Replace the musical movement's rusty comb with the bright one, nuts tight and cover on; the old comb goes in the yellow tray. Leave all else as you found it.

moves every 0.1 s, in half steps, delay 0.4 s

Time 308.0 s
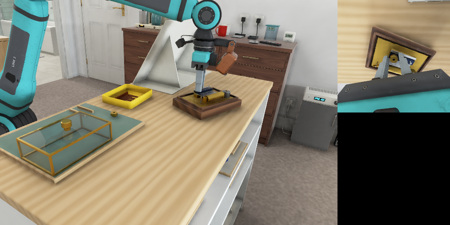C526 R530571441500600500520500598027

R498496499500354500500
R499496499500354500500
R497498499500354500500
R497498499500354500500
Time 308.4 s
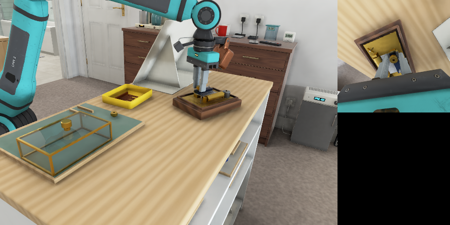C526 R530571441500600500441500581027

R498498498500352502500
R498498498500356502500
R498498499499372502500
R497496501500396500500
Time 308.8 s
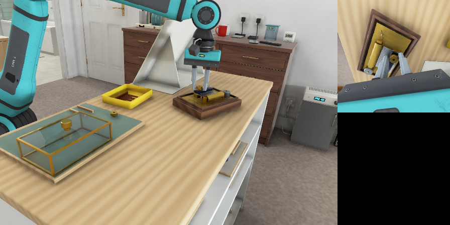C526 R530571441501600500401501511027

R497496500500432500500
hold
hold
hold
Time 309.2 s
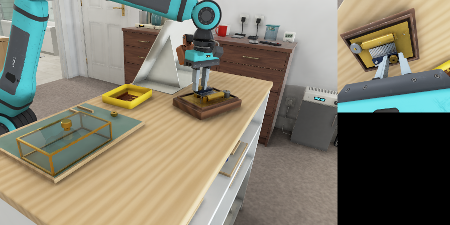C526 R530571441500600500424500435027

hold
R497496499500500500485
hold
hold
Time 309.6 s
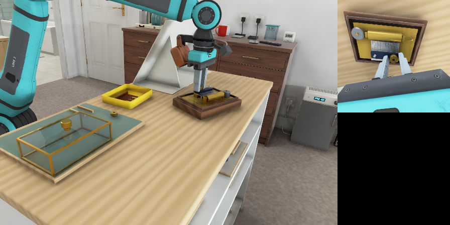C526 R530571441500600500446500416027

hold
R497496499500506500500
R497498499500528500500
R498498501499558498500
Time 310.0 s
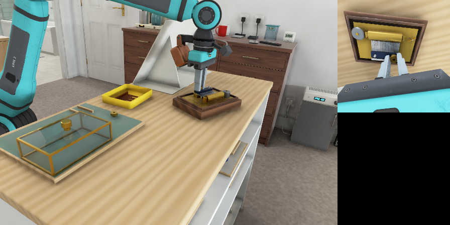C526 R530571441500600500446500416018

R498498501499592498500
R498498501500620500500
R499498501501636499500
R497498501501644498500
R497498501501646498500
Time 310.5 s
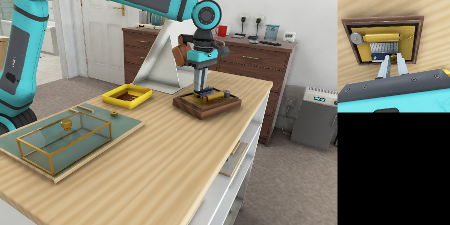C526 R530571441500600500431500427018

R498498500500646498500
R498498500500646498500
R498498499499646498500
R498498501499648498500
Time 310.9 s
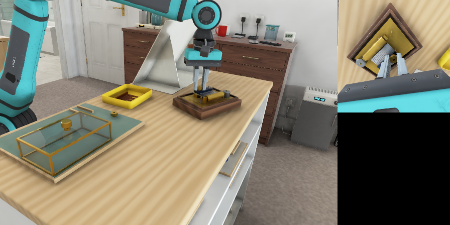C526 R530571441500600500400500495018

R498498501500648500500
R497498500500646500500
R498498499501646498500
R498496499501646498500
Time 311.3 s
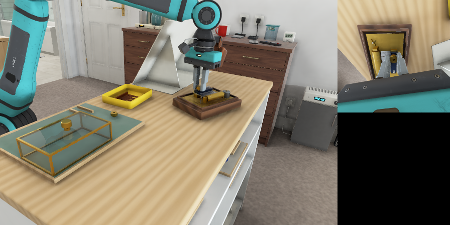C526 R530571441500600500429500570018

R498496500500646498500
R498496500500646500500
R498496501500646500500
R498496501500646500500
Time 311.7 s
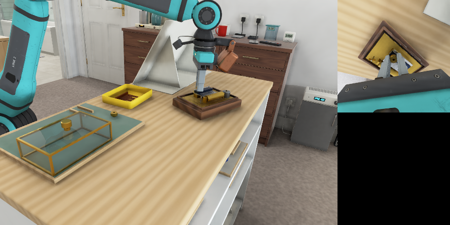C526 R530571441500600500505500600018

R499496501500646500500
R497496501500648500500
R497496501500648500500
R498496502500646500500
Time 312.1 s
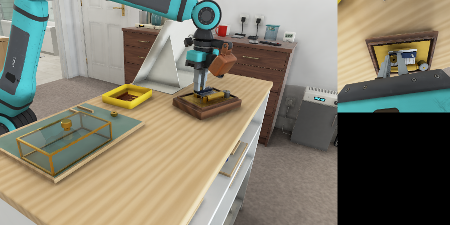C526 R530571441500600500577500564018

R498494502500646500500
R499496502500646500500
R499496503500644500500
R498496501500628500500
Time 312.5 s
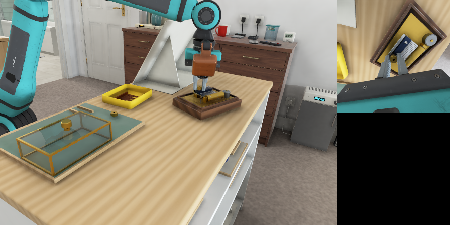C526 R530571441500600500599500485018

R499496502500604500500
R499496502500568500500
hold
hold
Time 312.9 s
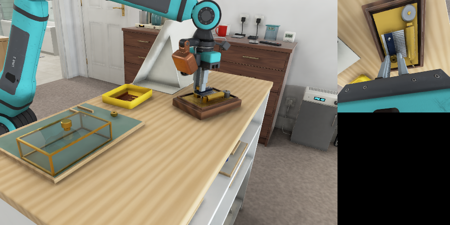C526 R530571441500600500556500417018

hold
hold
hold
R500496502500500498515
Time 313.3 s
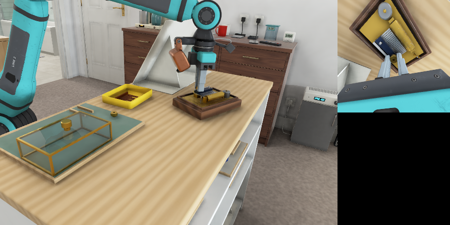C526 R530571441500600500521500402018

R500496502500498498509
R498496500
hold
R498496498500486500500
R498498500500460500500
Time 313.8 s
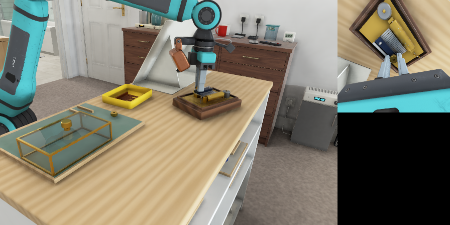C526 R530571441500600500521500402028

R498498500500424500500
R496498501500392500500
R496496500500370500500
R496496500500358500500
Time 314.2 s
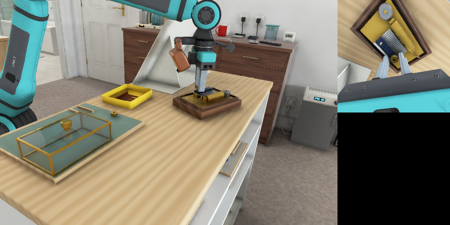C526 R530571441500600500523500403027

R497496497500354500500
R498496497500354500500
R499498498500354500500
R498498498500354500500
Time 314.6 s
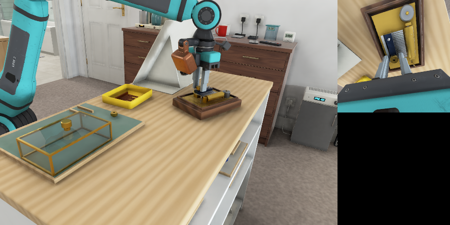C526 R530571441500600500568500427027

R498498500500354498500
R498496500500354498500
R498496499501354498500
R498498499500354500500
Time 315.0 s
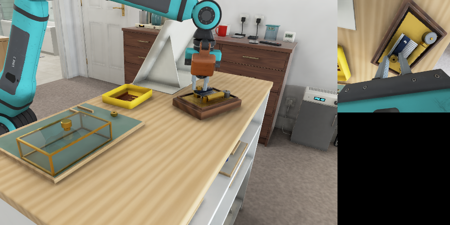C526 R530571441500600500600500501027

R499498499500354500500
R497498499500352500500
R496496499500352500500
R496496498500354500500
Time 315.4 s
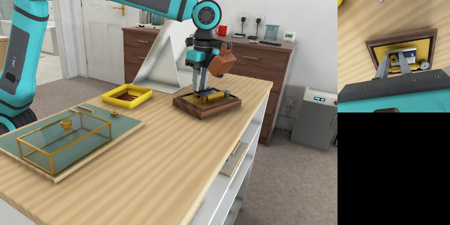C526 R530571441500600500567500575027

R496496498500354500500
R496496499500354500500
R498498499500354500500
R497498500500354500500
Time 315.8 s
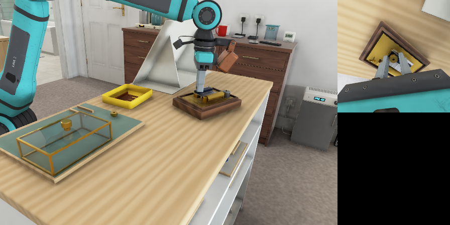C526 R530571441500600500489500599027

R497498500501354502500
R497498499501354502500
R498496498500354500500
R498498500500354500500
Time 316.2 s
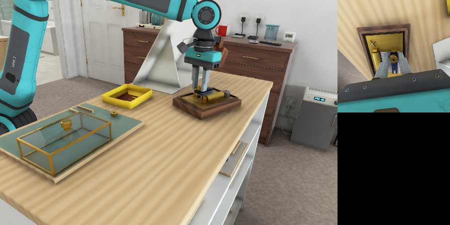C526 R530571441500600499419501559027

R496496499500364500500
R496498498500382500500
R497498498500414500500
R497498497500450500500
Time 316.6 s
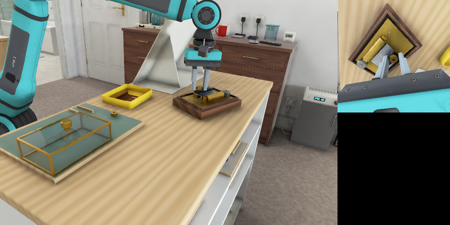C526 R530571441500600499402500480027

R497496500
hold
hold
R497498499500500500500
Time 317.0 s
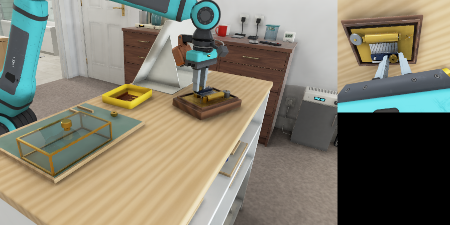C526 R530571441501600500438500421027

hold
R497498499500500500485
hold
hold
hold
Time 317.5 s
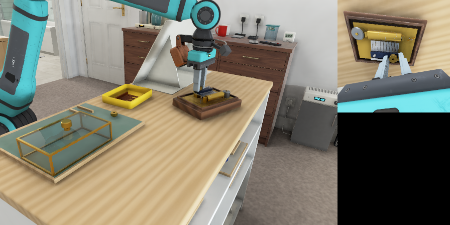C526 R530571441500600500446500416027

R497496499500504500500
R497496499500528500500
R499496498500556500500
R499498498500594500500
R499498498500620500500
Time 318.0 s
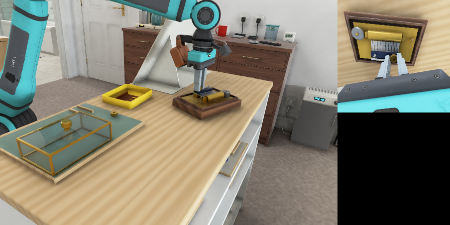C526 R530571441500600500446500416018

R499496499500638500500
R498496499500644500500
R498496499500646500500
R498496500500646500500
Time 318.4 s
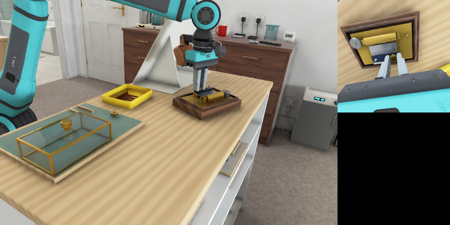C526 R530571441500600500421500439018

R498496500500646498500
R498496501499646498500
R497496499499646498500
R497496500500646500500
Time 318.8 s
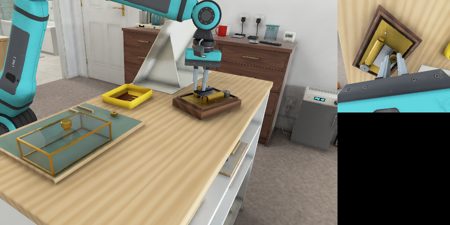C526 R530571441500600500401500516018

R497496500501646498500
R497496501501646498500
R498496501501646498500
R498496500500648500500
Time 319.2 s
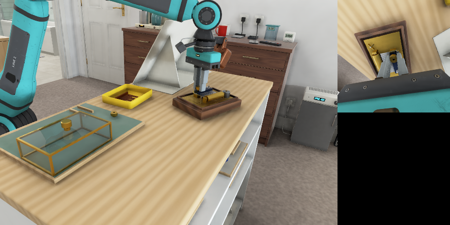C526 R530571441500600500445500584018

R498496500500648500500
R498496501500646500500
R498496501500646500500
R497496500500646500500
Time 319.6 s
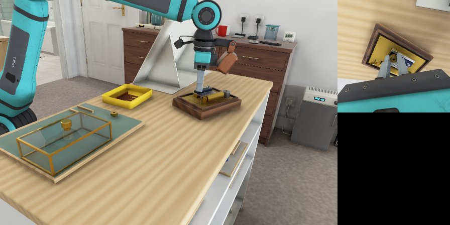C526 R530571441500600500525500597018

R497496501500646500500
R497496501500646500500
R497496504500646500500
R498496504500646500500
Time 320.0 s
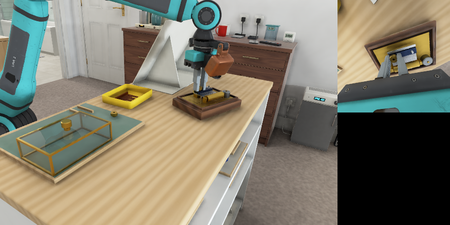C526 R530571441500600500589500546018

R499496504500646500500
R499496503500644500500
R500496503502628499500
R499496502501606498500
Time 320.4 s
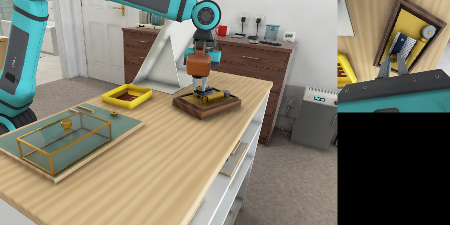C526 R530571441500600500594500466018

R499496502501568498500
hold
hold
hold
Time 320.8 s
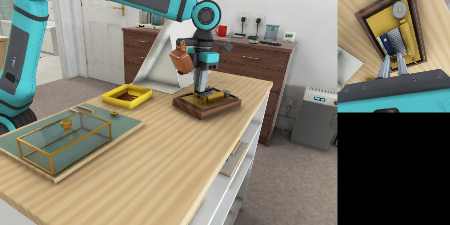C526 R530571441500600500542500409018

hold
R500496502500500498515
R500496502500500498509
hold
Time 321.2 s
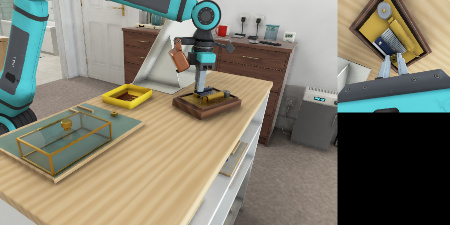C526 R530571441500600500521500402018

R498498500
R498498500500494500500
R498498500500472500500
R496498499500442500500
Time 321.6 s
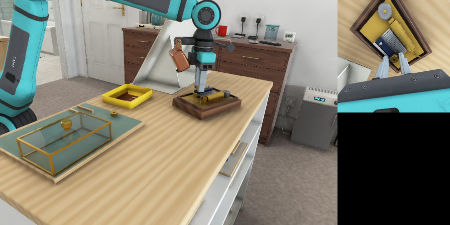C526 R530571441500600500521500402027

R496498499500406500500
R496498499500380500500
R498496499500362500500
R498496499500356500500
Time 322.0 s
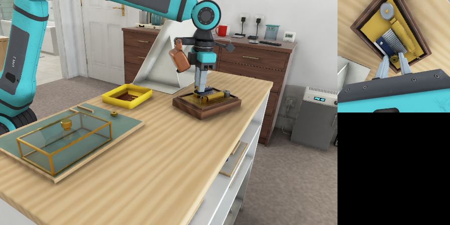C526 R530571441500600500528500404027

R497494500500354500500
R497496499500354500500
R497496499500354500500
R498498500500354500500
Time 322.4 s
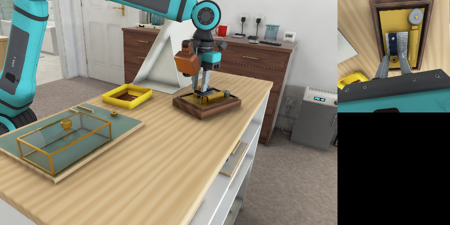C526 R530571441500600500582500442027

R500498500500354498500
R500498500501354498500
R498496499501354498500
R497496497500354500500
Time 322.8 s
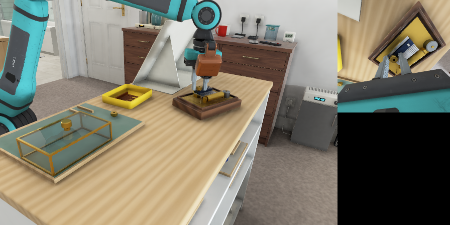C526 R530571441499600500598501522027

R496496498500354500500
R497496499500354500500
R498498500500352500500
R498498500500352500500
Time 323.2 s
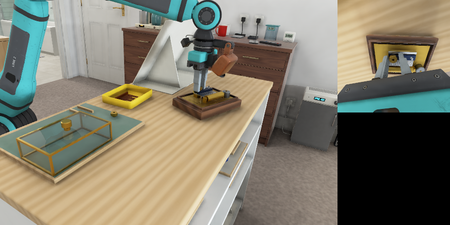C526 R530571441500600500550500587027

R498498500500354500500
R496498498500354500500
R496496499500354500500
R497496500500354500500
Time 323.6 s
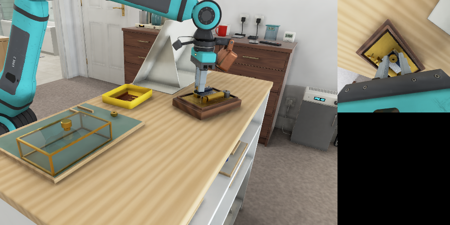C526 R530571441500600500469500595027

R497496499501354502500
R497496499501354502500
R498496498500354502500
R498496498500356500500
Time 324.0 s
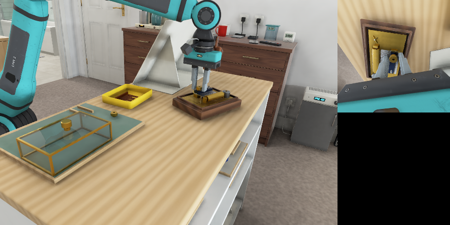C526 R530571441500600499409501541027

R498496499500372500500
R498498499500396500500
R498498499500432500500
hold
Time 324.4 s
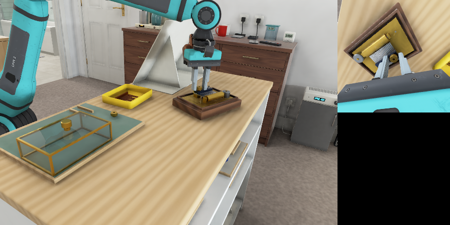C526 R530571441500600500408500460027

hold
hold
hold
hold
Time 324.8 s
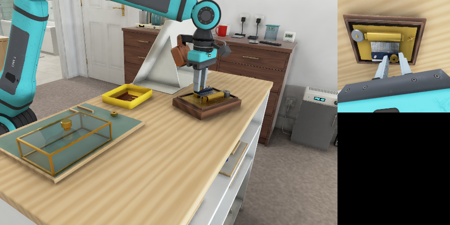C526 R530571441500600500444500417027

R498496501500500500485
hold
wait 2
R497496499500516500500
R496496500500542500500
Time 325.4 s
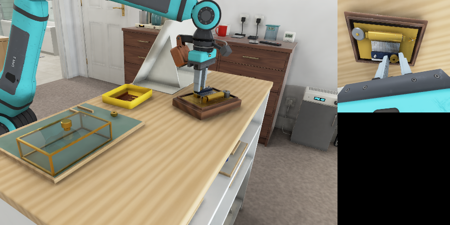C526 R530571441500600500446500416019

R496496501500576500500
R496496501500608500500
R496496501500630500500
R497496500501642498500
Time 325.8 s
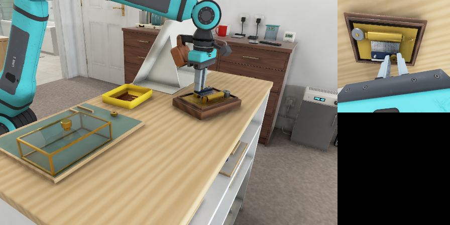C526 R530571441500600500443500418018

R497496501501646498500
R498496501501648498500
R498496500500648498500
R500496500500648498500
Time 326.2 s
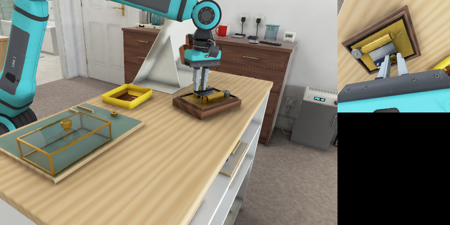C526 R530571441500600500407500464018

R500496500499646498500
R500496500501646497500
R500496500500646497500
R500496500501648498500
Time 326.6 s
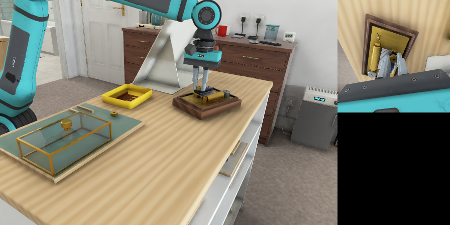C526 R530571441500600500411500545018

R500496500501648498500
R500496500500648498500
R500498500500646498500
R500498500499646498500
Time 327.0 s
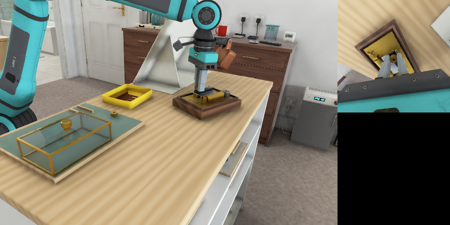C526 R530571441500600500473500596018

R500496500499646498500
R500496500500648500500
R500496500500648500500
R500496500500648500500
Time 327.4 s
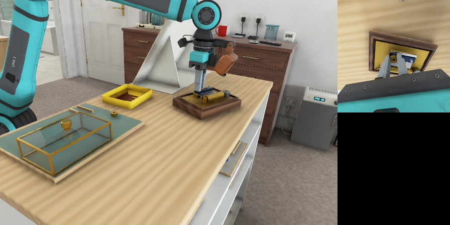C526 R530571441500600500554500584018

R499496502500646500500
R498496502500646500500
R498496502500646500500
R498496501500648500500
